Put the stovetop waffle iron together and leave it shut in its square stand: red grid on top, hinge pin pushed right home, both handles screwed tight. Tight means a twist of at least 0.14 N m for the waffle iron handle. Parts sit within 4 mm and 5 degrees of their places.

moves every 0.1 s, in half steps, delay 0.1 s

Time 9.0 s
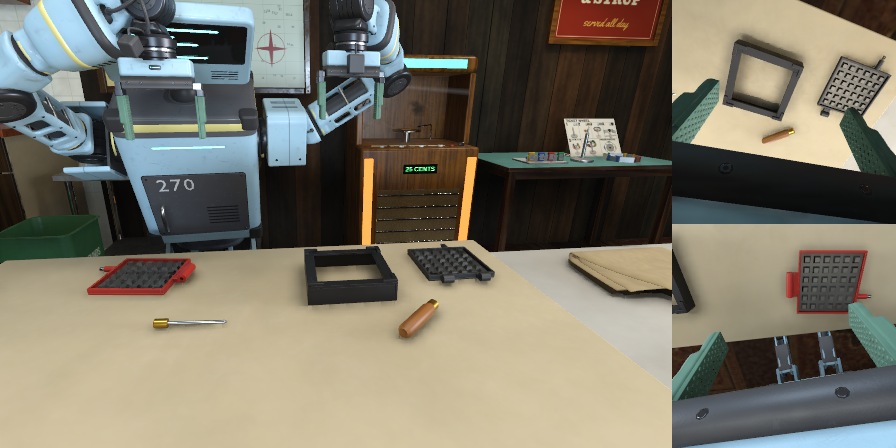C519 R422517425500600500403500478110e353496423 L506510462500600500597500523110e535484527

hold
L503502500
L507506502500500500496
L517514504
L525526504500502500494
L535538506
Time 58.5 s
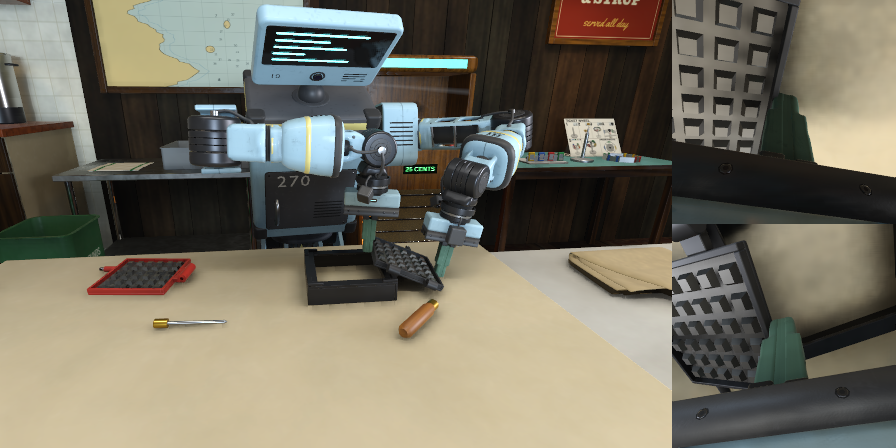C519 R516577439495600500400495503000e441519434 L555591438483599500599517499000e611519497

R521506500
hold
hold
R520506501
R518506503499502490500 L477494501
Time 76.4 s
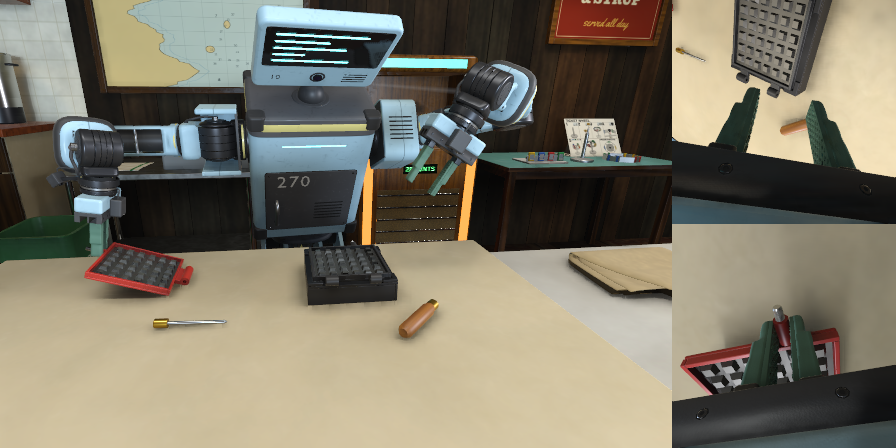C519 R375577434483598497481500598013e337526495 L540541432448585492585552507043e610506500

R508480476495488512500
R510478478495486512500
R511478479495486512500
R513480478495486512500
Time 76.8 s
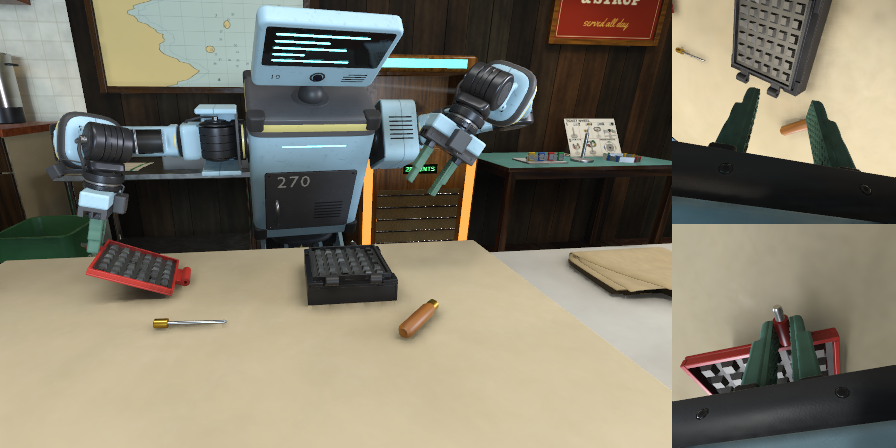C519 R377572428473596491469500595013e339526488 L540541432448585492585552507043e610506500

R511482477495486510500
R511484474495486510500
R509484471494486511500
R507482472494484511500e507492478
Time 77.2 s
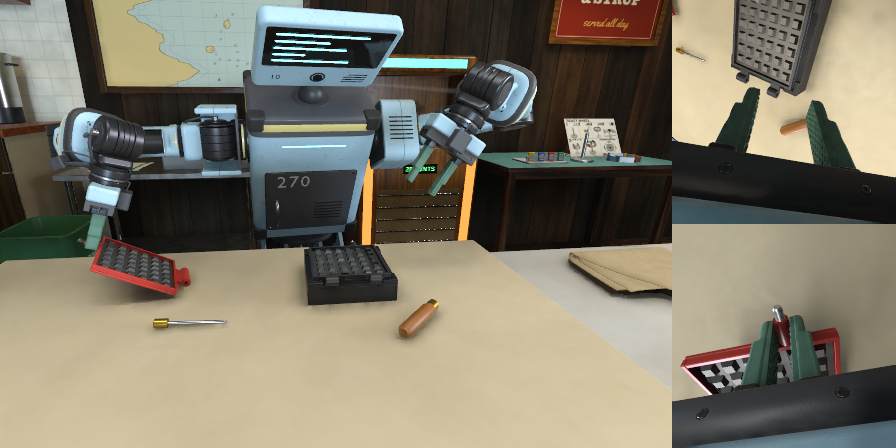C519 R379568423467593485459500591013e341526482 L540541432448585492585552507043e610506500

R507482475494484511500
R508484476494486508500
R510486478494486508500
R513484478492484509500
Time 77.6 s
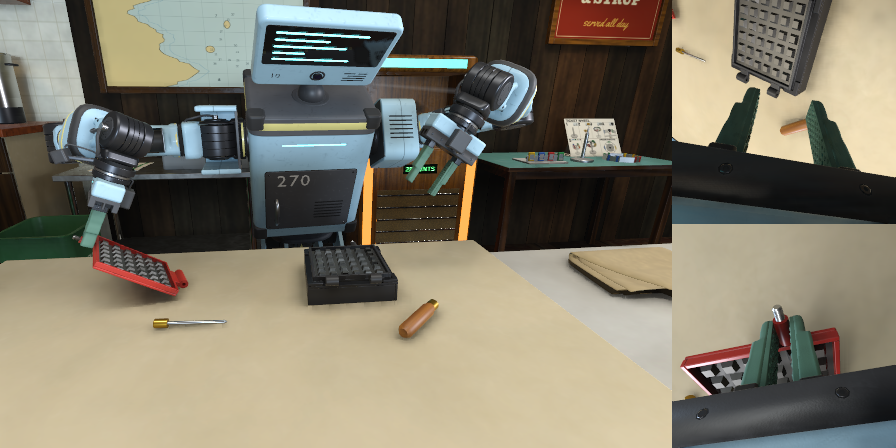C519 R381565417462589477448500585013e343525478 L540541432448585492585552507043e610506500

R515484481492484509500
R515484481492486509500
R514484480493486507500
R514484480493484507500
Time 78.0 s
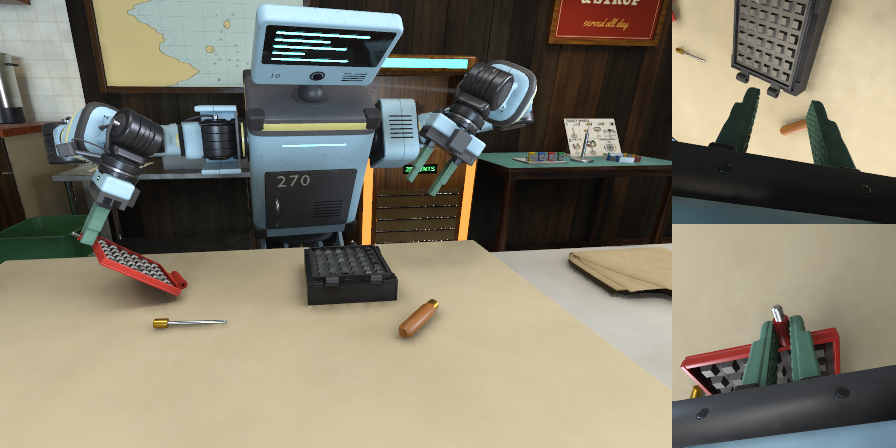C519 R384562412459585467438500578013e345525475 L540541432448585492585552507043e610506500

R515484481491484508500
R515484484491486508500
R515486484493486507500
R515488484491484505500
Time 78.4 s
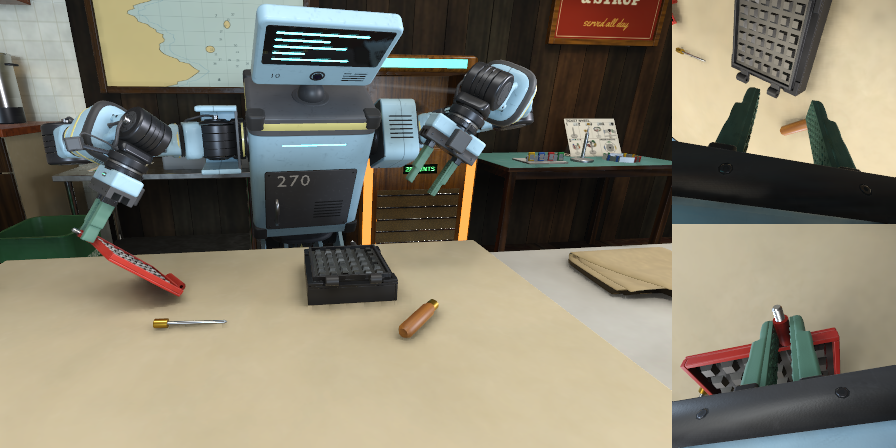C519 R387559408458580458429500570013e346525472 L540541432448585492585552507043e610506500

R515488484490484506500
R514488485490484506500
R514488485491484505500
R511488485491484505500
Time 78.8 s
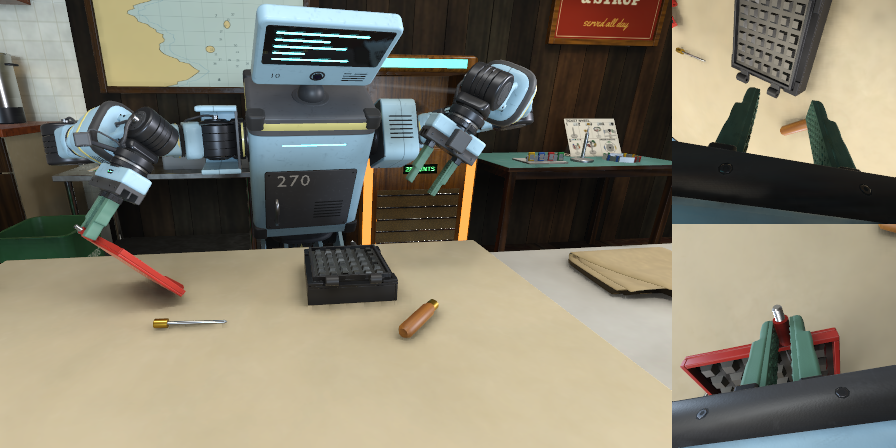C519 R391556405461575447420501561013e346525472 L540541432448585492585552507043e610506500

R512490487490484506500
R512490489490486506500
R512488489491486505500
R512488489490484504500
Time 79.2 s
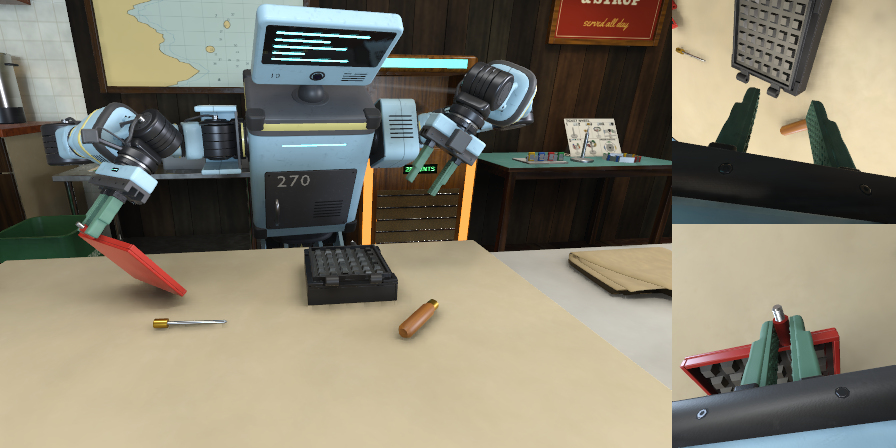C519 R393554402464570438414500550013e346525472 L540541432448585492585552507043e610506500

R512486489490484504500
R512488492490484504500
R513490497490484504500
R510490496490486504500
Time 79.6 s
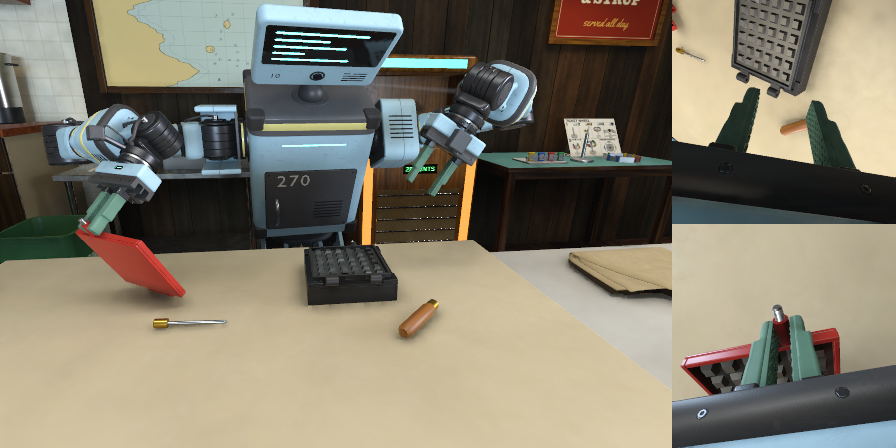C519 R396552399470563429408501539013e345526474 L540541432448585492585552507043e610506500

R507490496490486504500
R507492496491488502500
R506496498496492501500
R503496497496494501500
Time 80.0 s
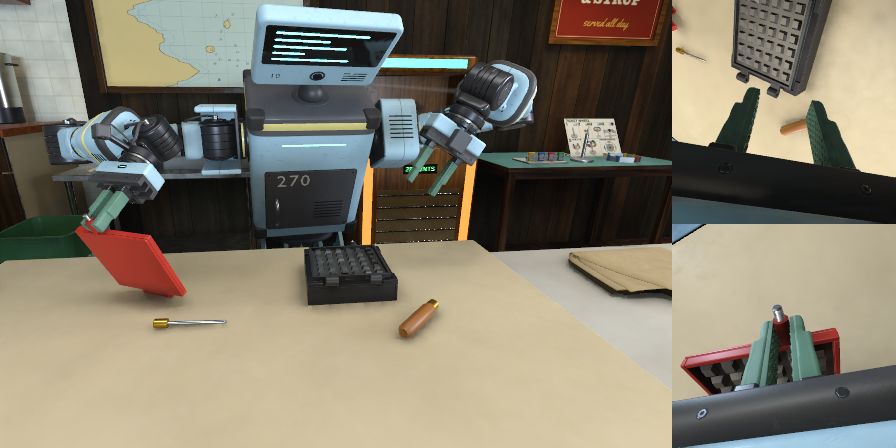C519 R398550398476558422404501529013e343526477 L540541432448585492585552507043e610506500

R503498497
hold
hold
hold
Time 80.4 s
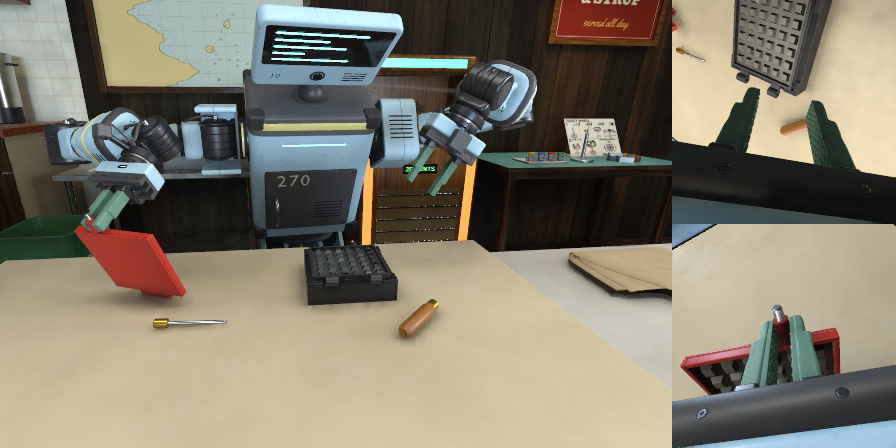C519 R398550398478556420404500527013e343526478 L540541432448585492585552507043e610506500

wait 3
L501500499500498500500
L504498499501496501500
L507496499501492501500
L510496499504488502500
L511496501504484502500e505488514
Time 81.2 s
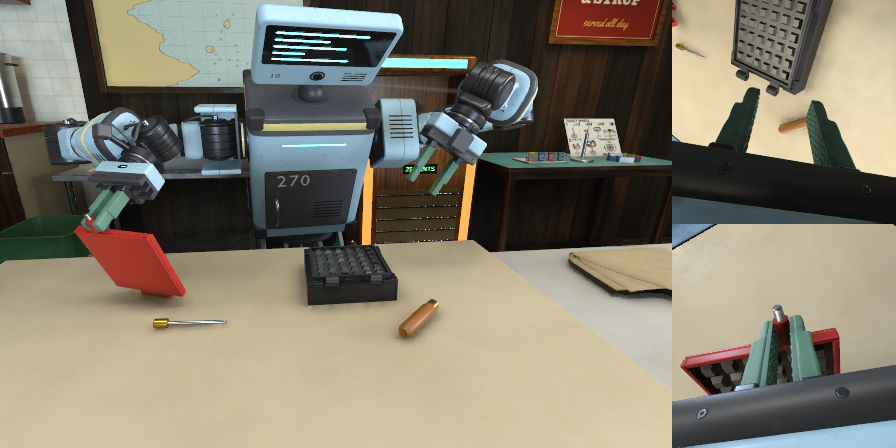C519 R398550398478556420404500527013e343526478 L540540431448585491584553510043e610505501

L514494498505480503500e505484517
L517492498505476503500e507488520
L520492498507474505500e507486523
L521490500508470506500e507482526
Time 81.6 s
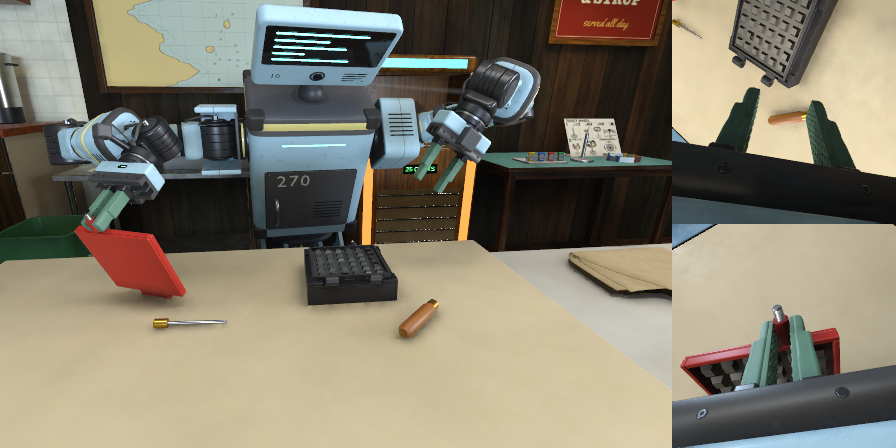C519 R398550398478556420404500527013e343526478 L543539431448584487581554525043e611503504

L524488500509466508500e510486529
L527488497509462510500e509484532
L531488499511460512500e509484535
L534486499512458513500e510486539
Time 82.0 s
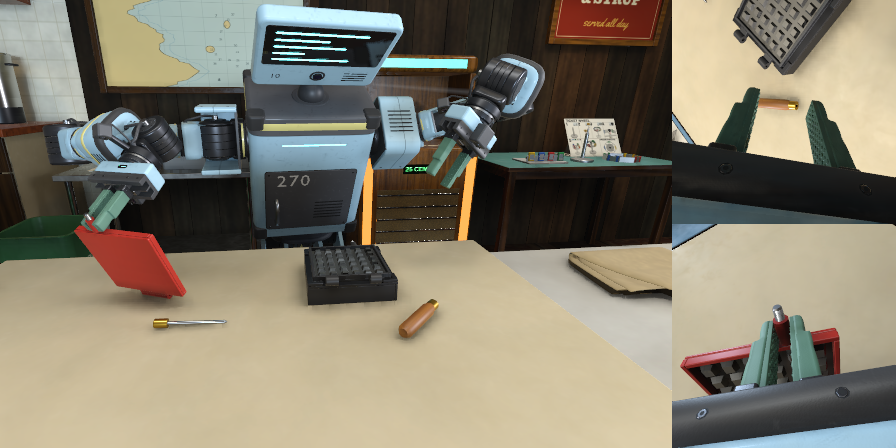C519 R398550398478556420404500527013e343526478 L549537431447582479568556548043e613499511

L534484499512454516500e509486540
L535484501512452519500e510488545
L538482501513450523500e510490547
L541482501514448528500e510496547
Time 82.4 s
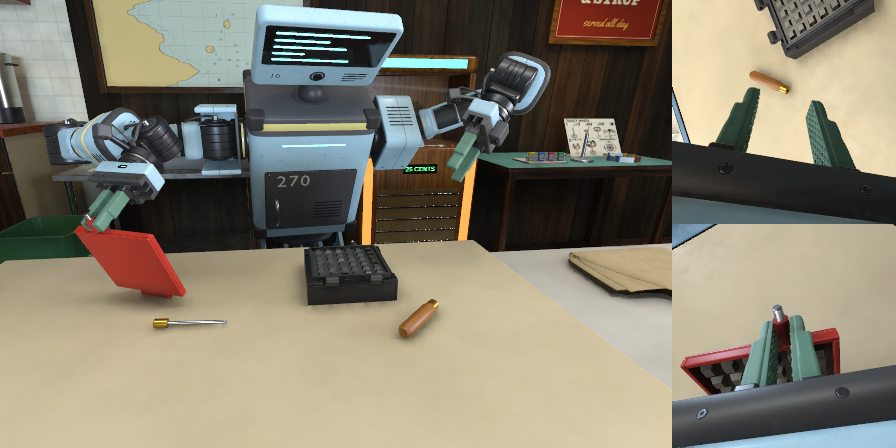C519 R398550398478556420404500527013e343526478 L556533431446578467539557572043e616496520

L542482503514448531500e511500549
L541482504515446535500e511502552
L541482504516446539500e510506550
L541482504517446544500e510512550
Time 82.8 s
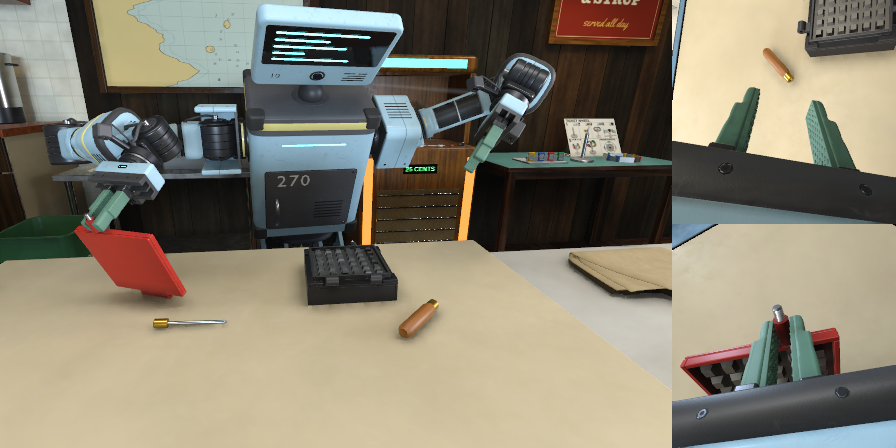C519 R398550398478556420404500527013e343526478 L565529431445569453493552585043e618496531

L541482504516446548500e510518550
L539484505517448552500e510522550
R501498501 L538486504518450559500e509526546
L534486502518450562500e509532543
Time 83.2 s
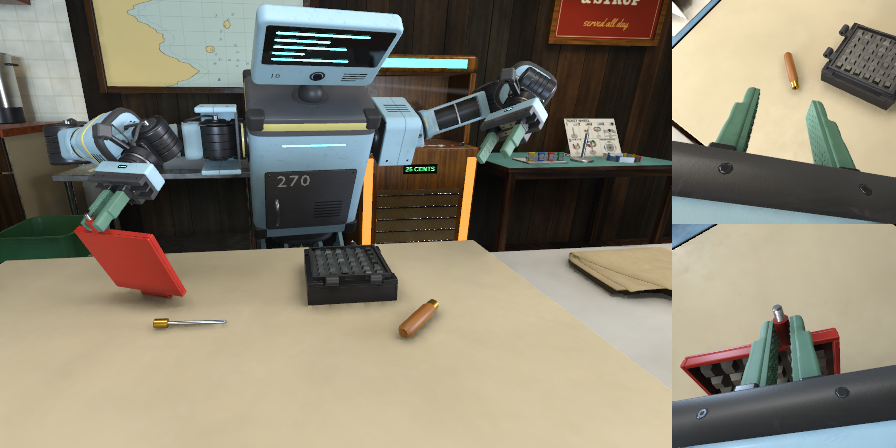C519 R398550398478556420404500527013e343526478 L574525433444555438443529577043e620500542

L531488502519454566500e508534539
L528490502520458571500
L527494500521462572500
L526500499521466575500
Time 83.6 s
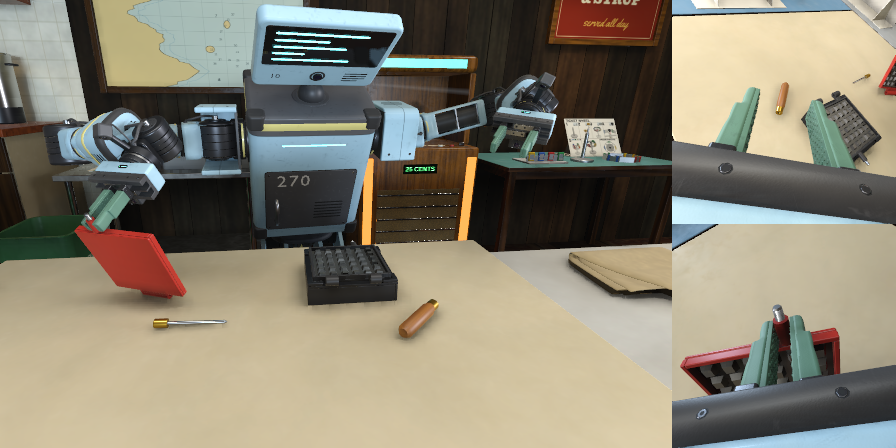C519 R398550398478556420404500527013e343526478 L581523433445537425416481552043e622508551

L526508499525472577500
L524518497528480577500
L520528493531488577500
Re499500499 L509532489532496576500e504568486
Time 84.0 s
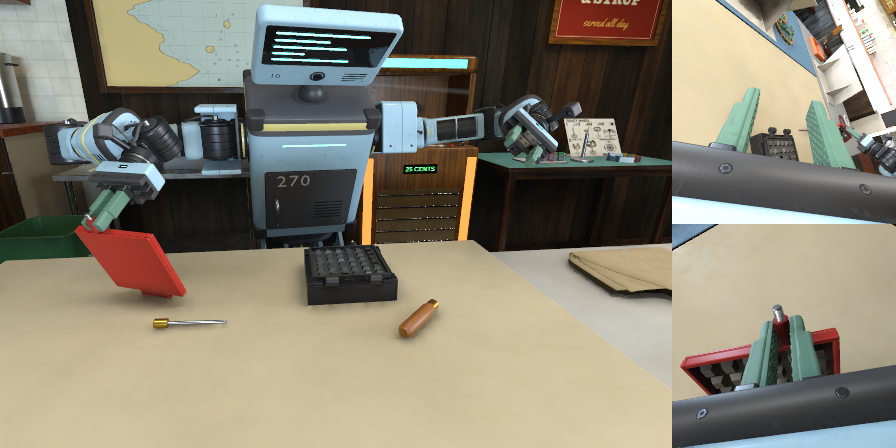C519 R398550398478556420404500527013e343526478 L587524433446520418435428526043e623520554

L500536484532500573500e502572475
L481532479534506574500e501564467
L469534474535510570500e498556459
L459524472534514566500e496550453
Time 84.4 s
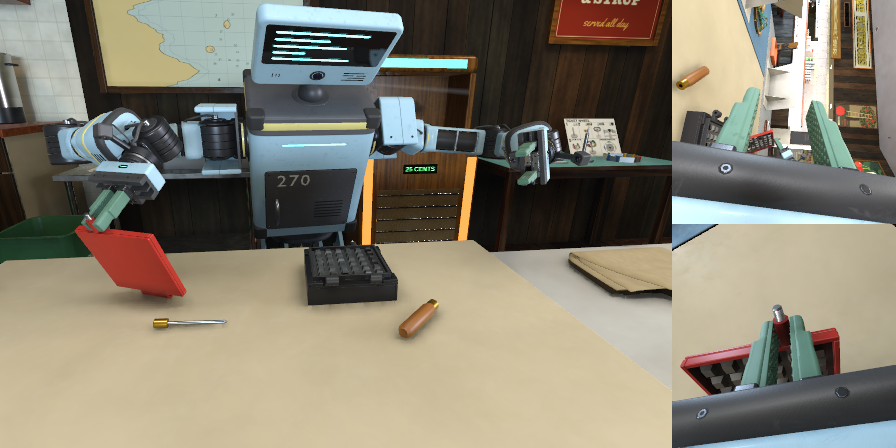C519 R398550398478556420404500527013e343526478 L587532429438506421486401503043e624534549

L448522471536518562500e492548446
L438518469536522556500e491538439
L431514470536526553500e490528434
L427508472537526548500e487520434
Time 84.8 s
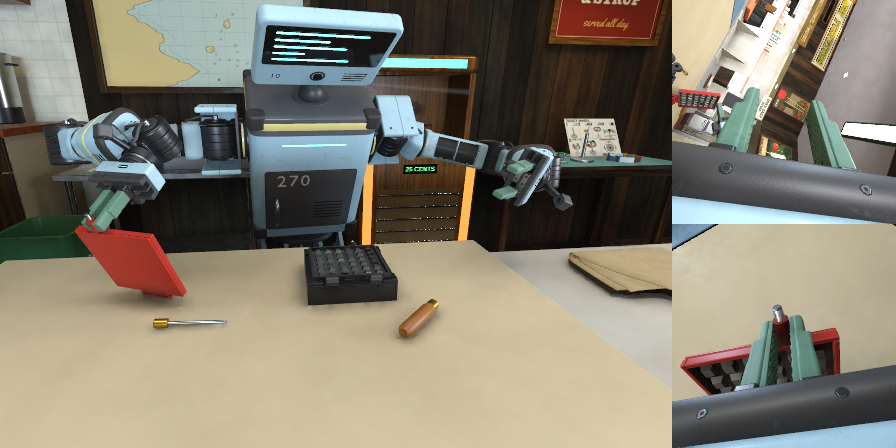C519 R398550398478556420404500527013e343526478 L575537422428495431531409474043e622545537

L422504473537528542500e486512433
L419502475537530536500e484504431
L418500479539530532500e483498432
L420496482538528528500e481492437
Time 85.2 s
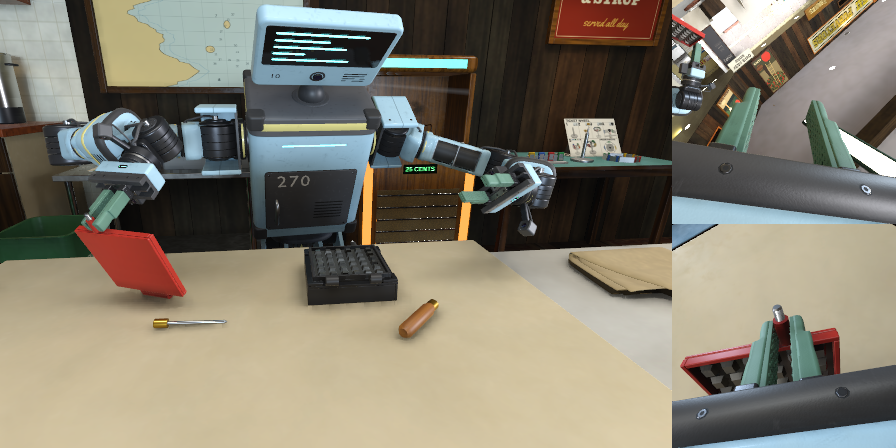C519 R398550398478556420404500527013e343526478 L560538417419487443549431446043e619548522

L420498485537528521500e480486438
L423498488536528516500e480480438
L427496490536526513500e479476444
L432496493535524509500e478474448
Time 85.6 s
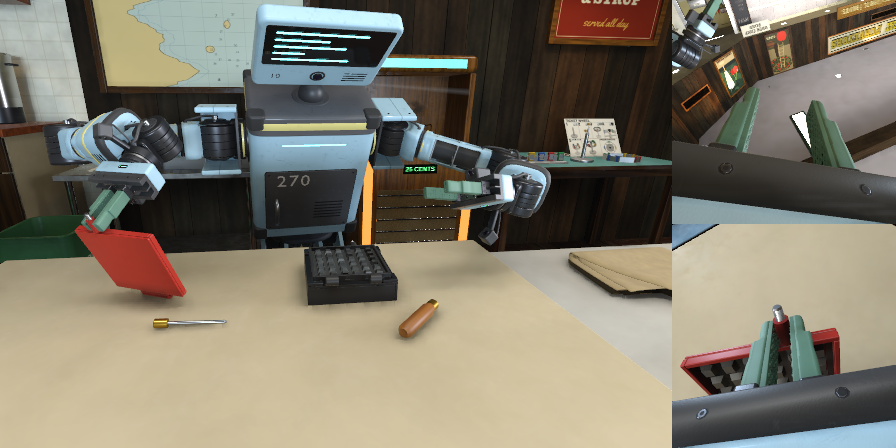C519 R398550398478556420404500527013e343526478 L540537413409485460542464417043e615545507

L438494496532522506500e479470452
L444498497531520505500e479468455
L448498498528518502500e478468460
L453498499526516499500e478466463
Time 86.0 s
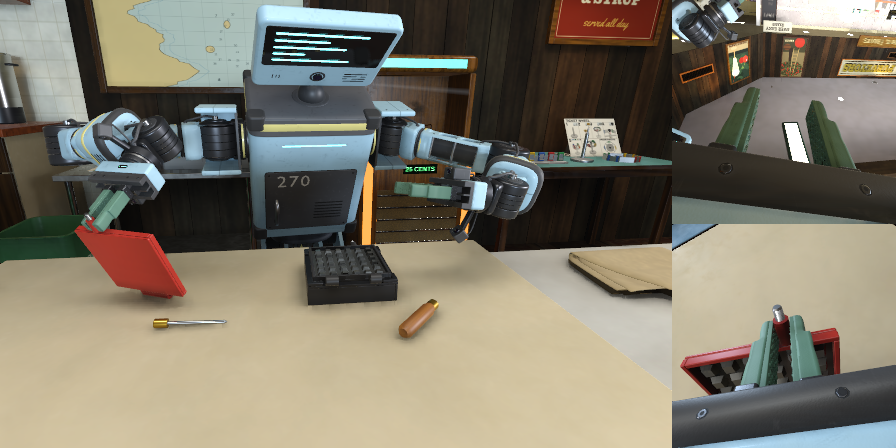C519 R398550398478556420404500527013e343526478 L527536411405487471530487406043e610539496

L457500500526514499500e479468468
L463500501524512497500e482470473
L467498499520510496500e483472478
L473500500517508495500e484474479
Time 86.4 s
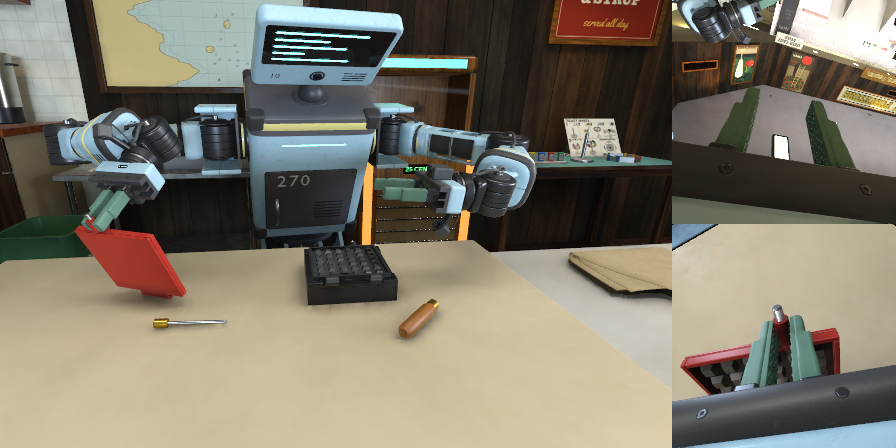C519 R398550398478556420404500527013e343526478 L516536411402493482517509402043e605532489

L479500500516506497500e486476481
Re500494500 L482500500513506497500e488478487
L484500500510504496500e488484487
L489500499509504498500e492484494
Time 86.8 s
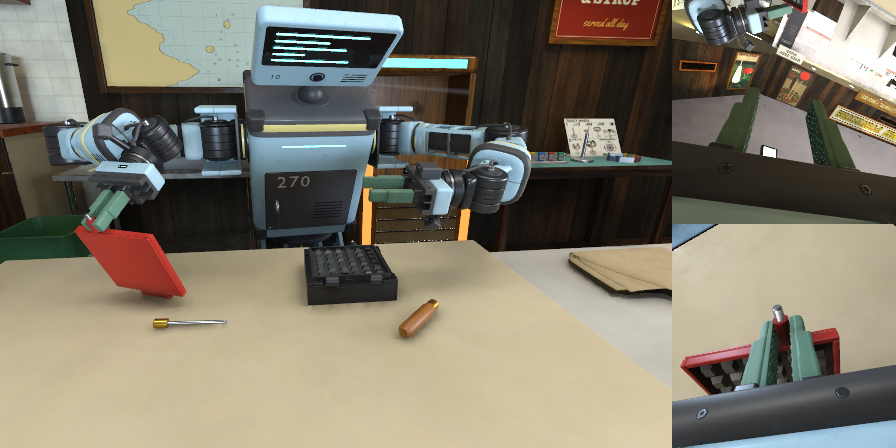C519 R398550398478556420404500527013e343526478 L511536411401497486513520403043e602526485

L493500501507502499500
L496500501504502499500
hold
hold
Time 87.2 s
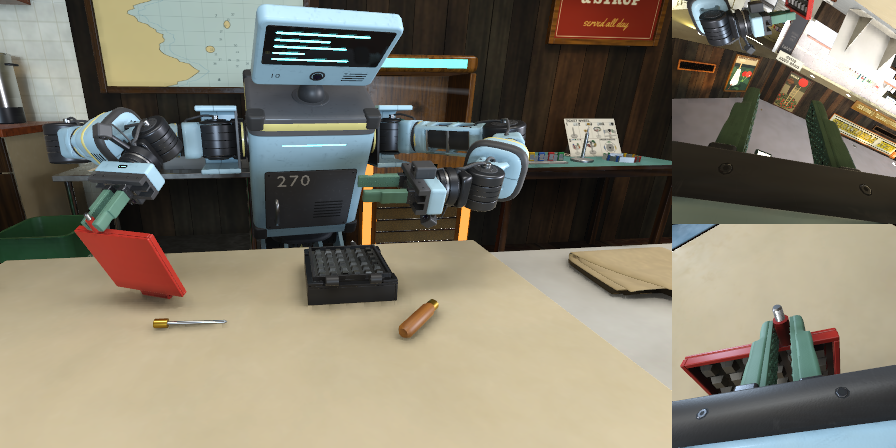C519 R398550398478556420404501527013e343525478 L509536411401499489511526404043e601524484

L500500500
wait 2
R503498500500498500500
R504496499500496500500 L499500501
R507492496497494500500 L496502501
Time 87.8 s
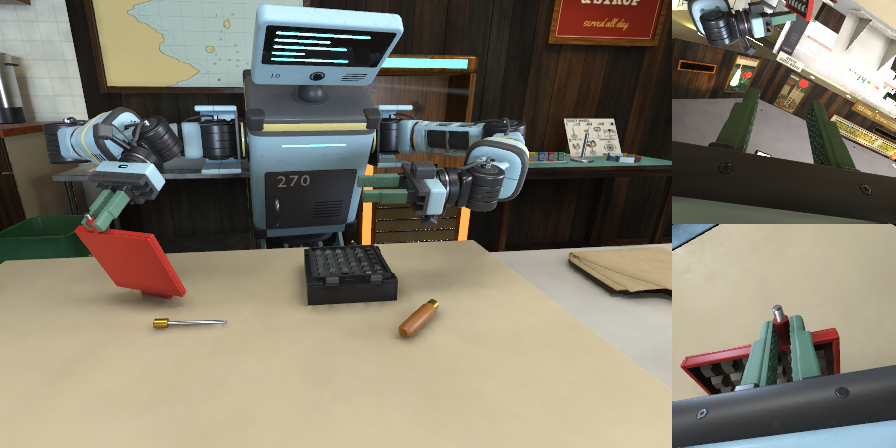C519 R399550398479556420403500526013e343525478 L509536411401499489511526404043e600524484

R509488495497494500500 L494502500
R512484492494490500500 L492502499
R515480490493488501500 L492502499
R515480490493486501500 L489504499
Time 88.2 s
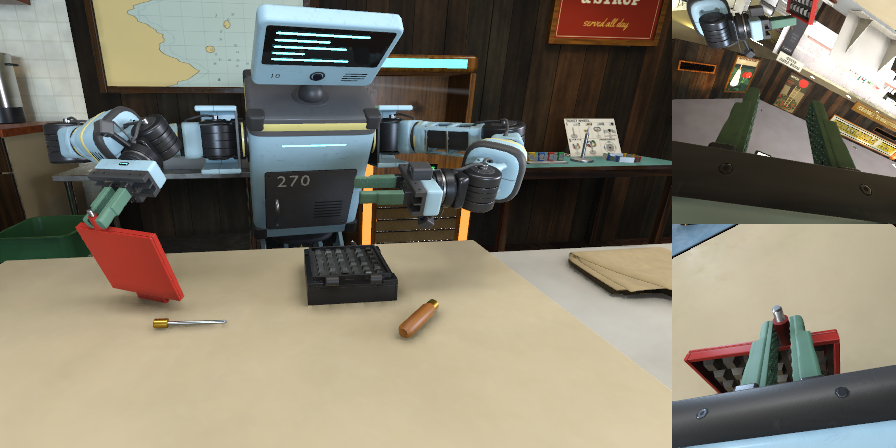C519 R401548396483553417402500520013e343525478 L507537411401499489510526404043e600524483

R519476488492484499500 L489504499
R522476489492486499500 L486504499
R526476487493486501500 L486504499
R534476484494484500500 L487504498
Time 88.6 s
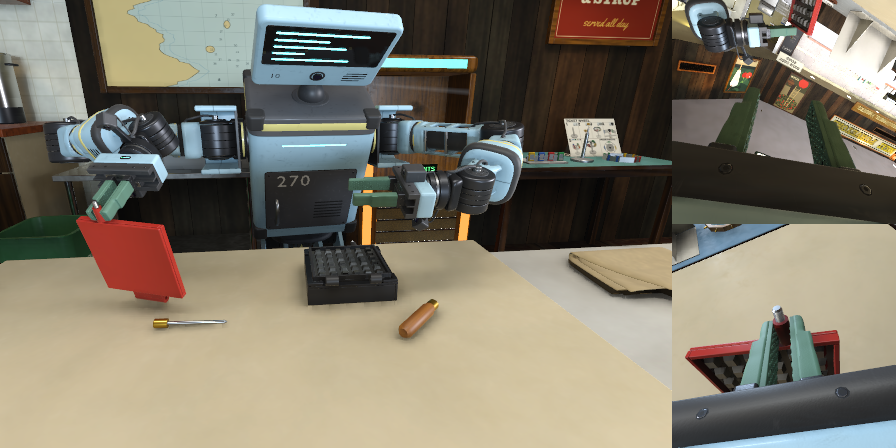C519 R405543393492548413400500509013e342525479 L504538410401499489510526404043e599525482

R535476482494484500500 L487504498
R538476482494484500500 L487504498
R544476483496484498500 L490504501
R543476486496486498500 L489504502
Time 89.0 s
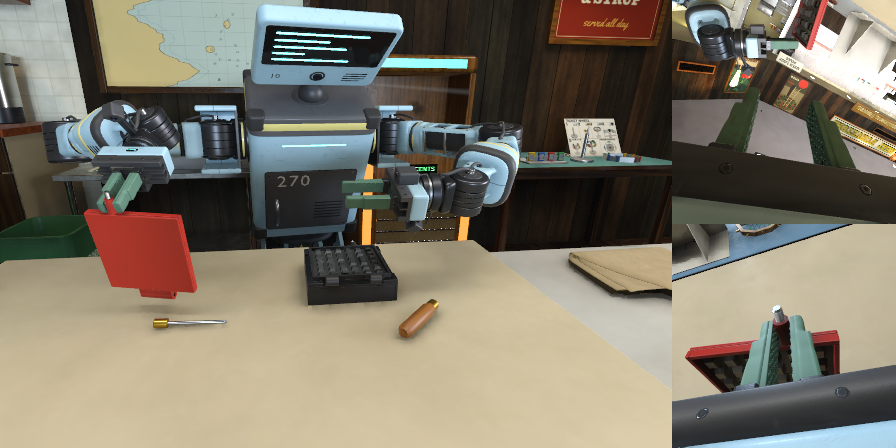C519 R412539390502545411400499498013e344525475 L502539410401499489511526404043e597526480

R545478490496488498500 L489504502
R544486501497492500500 L487504501
R545492511499496499500 L486504499
R546494515 L487504498
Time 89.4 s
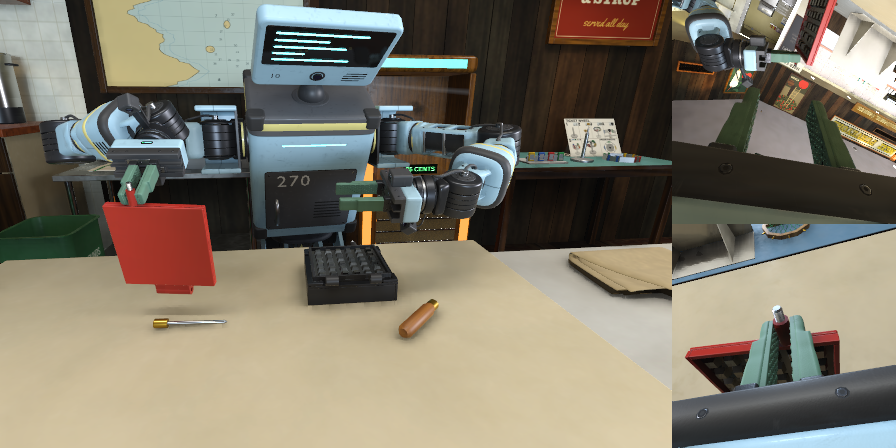C519 R423535388510543410401499489013e348524469 L499540410401499489510526404043e596526479

R544494517e526488466 L487504498
R544496520 L487504498
R545494521 L487504498
R544496520 L489504499
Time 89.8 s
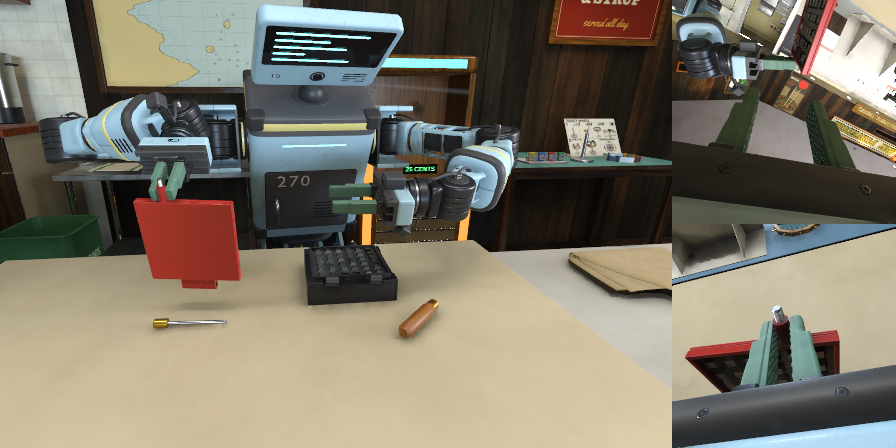C519 R433535392510543410401500488013e353522462 L496541409401499489510526404043e594527478

R543494518 L489504499501498499500
R546494518 L489504499
R546496518 L487504501
R546498518 L487506498
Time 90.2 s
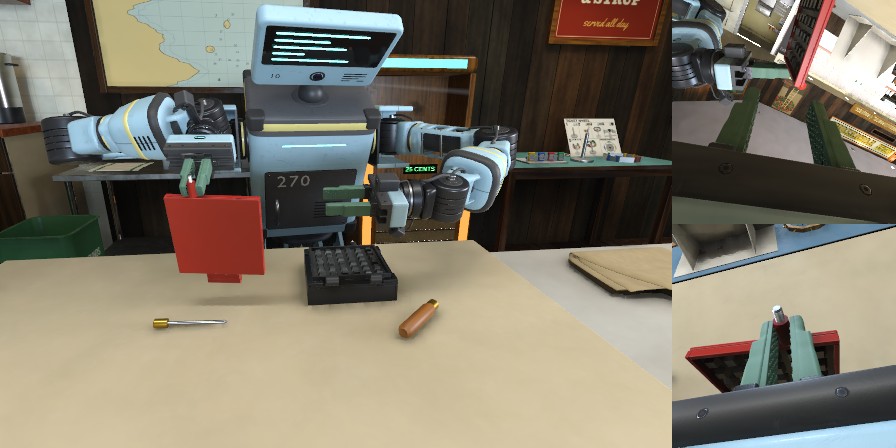C519 R442534395510543410401500488013e360521454 L494541409401500488511526404043e593528477

R544498520e539488468 L487504498
R542498517 L489504499
R537496515 L490504501
R532498512 L490504501
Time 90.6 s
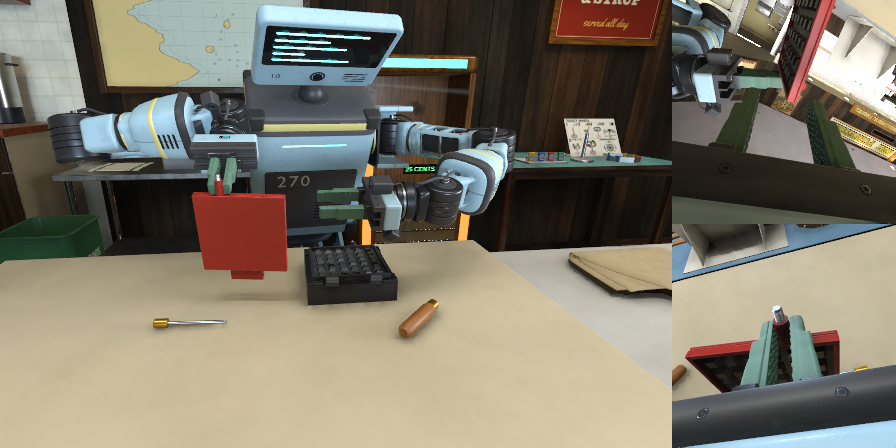C519 R453534399510543410401500488013e369520447 L491543408401500488511526404043e591529475

R525498510 L493502501
R515498508 L494502500
R510498505 L496500501
R505498503
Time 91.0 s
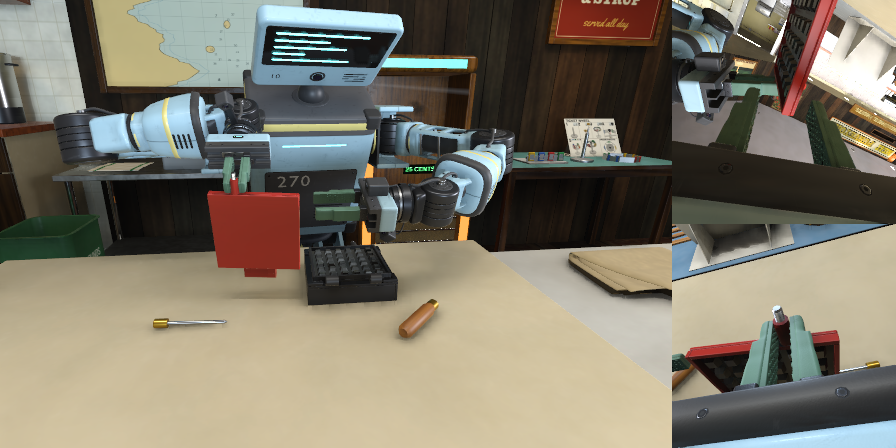C519 R457534401510543410401500488013e375519443 L489543408401500488511526404043e590529475

hold
hold
L500500500497502500500
L499500499
L493500495499504501500
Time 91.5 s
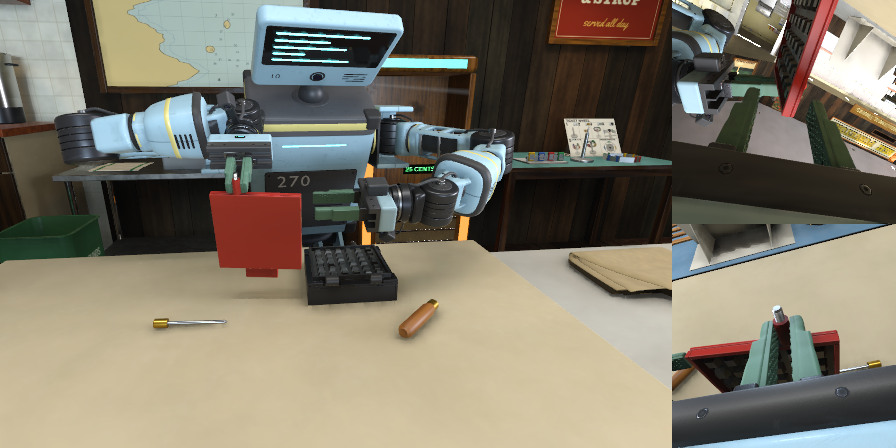C519 R458534401510543410401500488013e376519442 L489543408401500489511526404043e590529475

L491502492497506503500
L488504489494508502500
L484504488494510502496
L477504489494510502500
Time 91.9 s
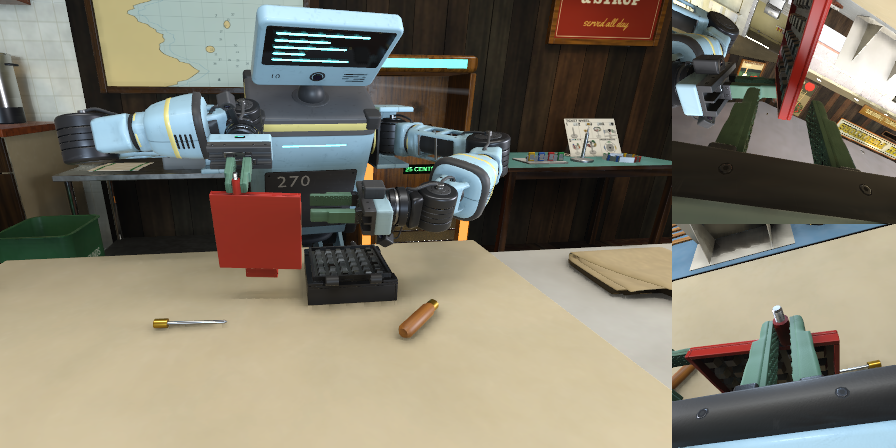C519 R458534401510543410401500488013e376519442 L487544407400499492507524403043e586531472

L471504491496508501494
L466502495
L465500499499500501497
L470498502
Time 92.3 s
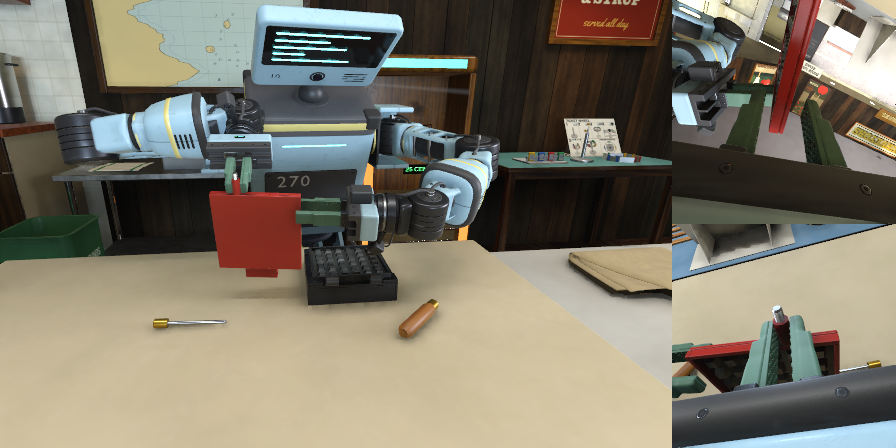C519 R458534401510543410401500488013e376519442 L481545405400497499500520402033e579532468

L477496501
L484498500
L492498499
L497500500
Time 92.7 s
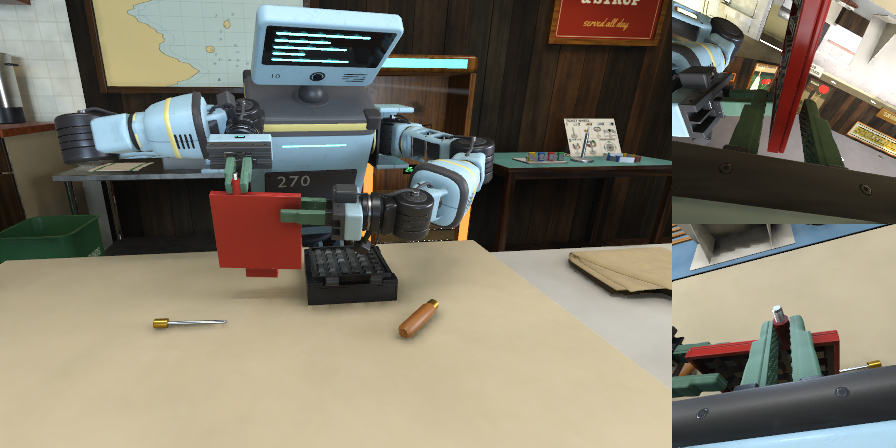C519 R458534401510543410401500488013e376519442 L475544405400497499500520402030e576533466

hold
hold
L499500501500500500469
hold
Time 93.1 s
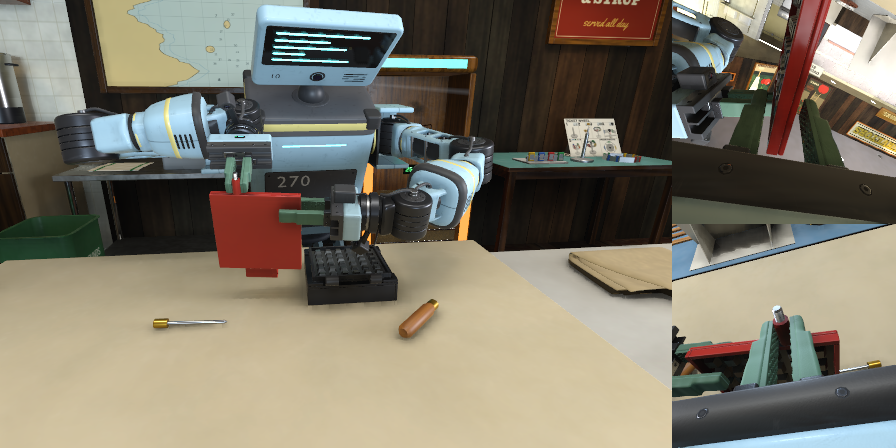C519 R458534401510543410401500488013e376519442 L475544405400497499500520402030e575533466

hold
hold
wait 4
R500500500500500500522
hold
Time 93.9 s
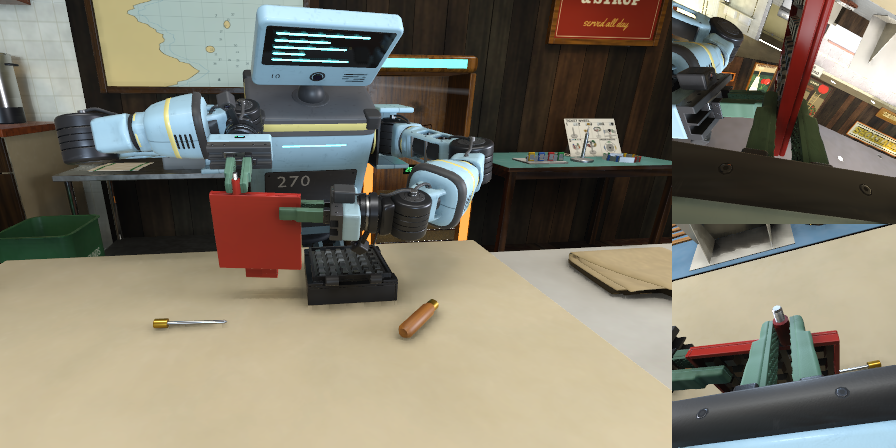C519 R458534401510543410401500488013e376519442 L475544405400497499500520402013e575533466

L500498500
hold
hold
hold
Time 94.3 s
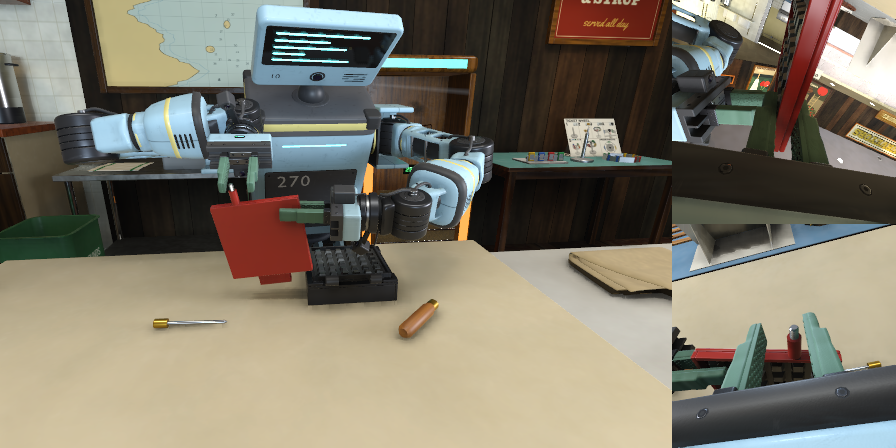C519 R458534401510543410401500488035e376519442 L475545405400498499501520402013e575533466

hold
hold
R500496506
R499490508
R501480513
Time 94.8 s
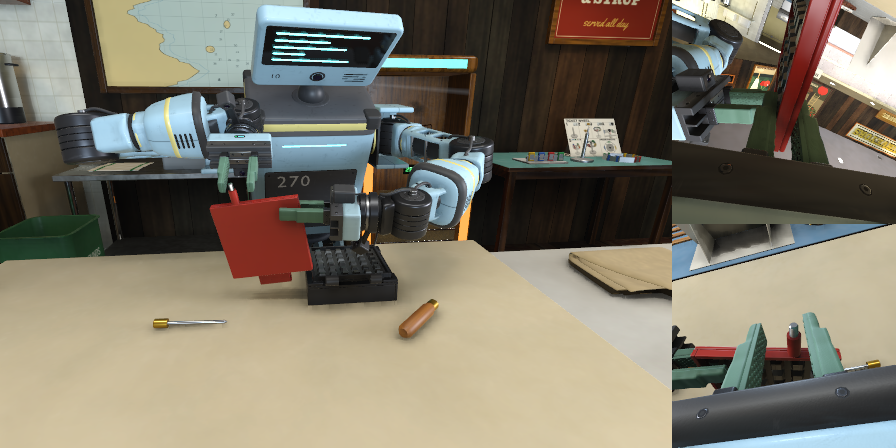C519 R458534402510543410401500488035e376519442 L475545405400498499501520402013e575533466

R499474520
R496472525506500500500
R495472528511500501500e501472504
R496478525514500501500e501472504
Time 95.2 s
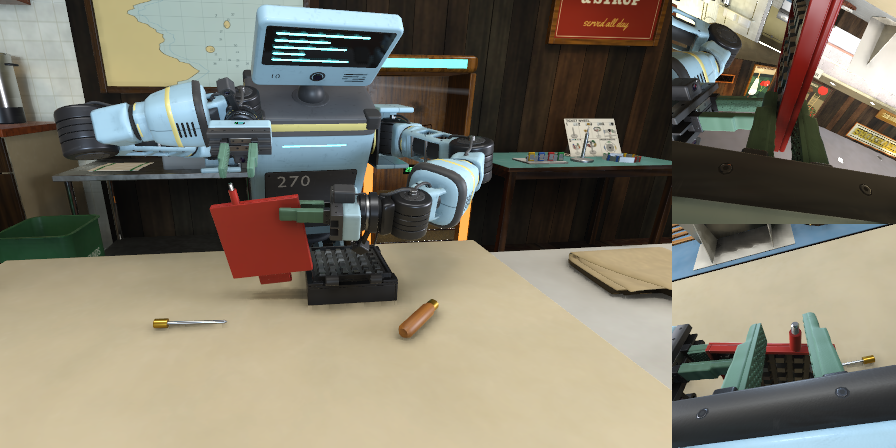C519 R457528406510545412401500488035e376516442 L475545405400498499501520402013e575533466

R497484521517500501500
R499490517518500503500
R499492514514500501500
R499494508508500501500
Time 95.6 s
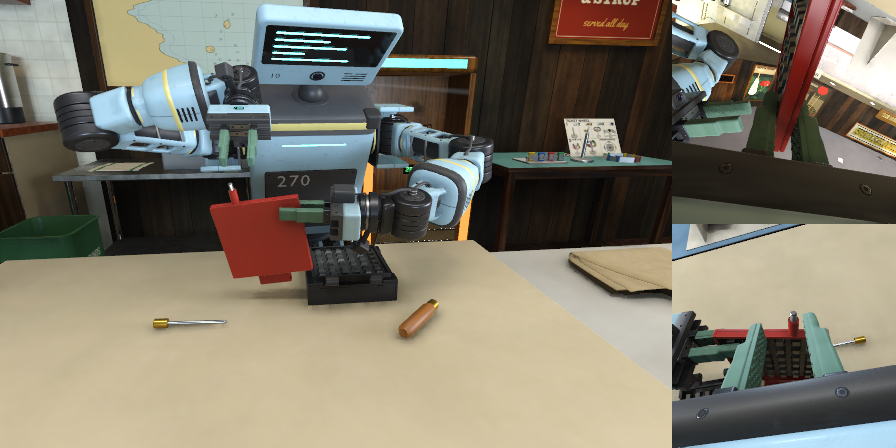C519 R457525411510555417401500488035e377511443 L475545405400498499501520402013e575532466

R500496506506500500500
hold
hold
hold
